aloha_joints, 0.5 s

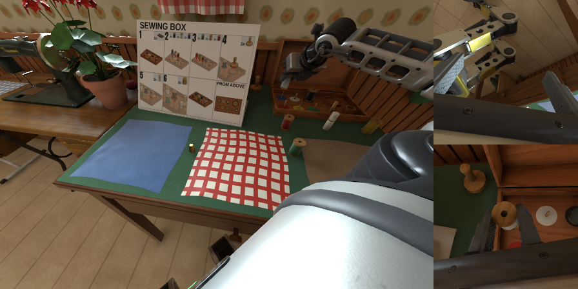R joints 86 103 -77 107 -115 62 41, 413 -593 884, 60 -37 -71, -53 -85 0, 29. L joints 69 118 -51 134 133 -94 -81, 191 334 894, -8 -36 -93, 97 -23 0, 110. Torso joints 231. Base. Head -35 46. Camera 106 -46 1105, 57 -40 -72, -57 -82 0
[1.201, 2.068, -0.884, 2.337, 2.328, -1.643, -1.414, 1.00, 1.496, 1.796, -1.350, 1.865, -2.001, 1.083, 0.721, 0.26, 0.231, 0.000, 0.000, 0.000, -0.612, 0.803]

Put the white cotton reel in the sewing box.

[1.200, 2.069, -0.885, 2.338, 2.327, -1.642, -1.415, 1.00, 1.453, 1.859, -1.376, 1.815, -2.074, 1.072, 0.845, 0.23, 0.231, 0.000, 0.000, 0.000, -0.612, 0.803]
